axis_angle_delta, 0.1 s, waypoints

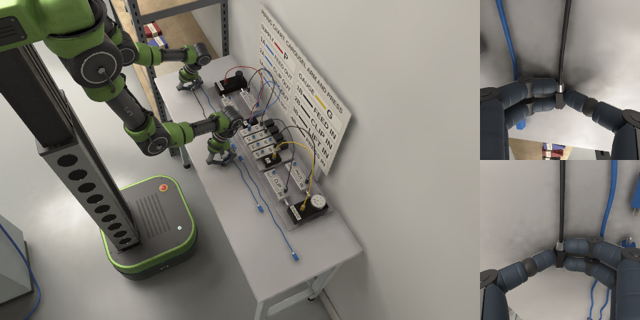R 405 -183 802, 6 -19 -98, 100 -3 6, 8, tips 0 -13 129, 12 13 130, -12 11 130. L 435 273 801, 6 19 -98, -100 -2 -6, 7, tips 0 13 128, 12 -12 130, -12 -12 130. Base. Camera 114 -953 2105, 23 49 -84, 90 -43 0

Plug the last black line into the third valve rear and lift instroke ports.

right position: 0.1 0.4 2.7; rotation: -0.01 -1.00 0.00 6.9; gripper: 0.0; thumb: 0.0 0.4 -0.2; index: 0.0 -0.4 -0.2; middle: 0.0 -0.3 -0.2
left position: 0.1 -0.4 2.8; rotation: -0.02 -1.00 0.00 6.8; gripper: 0.0; thumb: 0.0 -0.3 -0.1; index: 0.0 0.4 -0.1; middle: 0.0 0.3 -0.2
base: 0.0 0.0 0.0
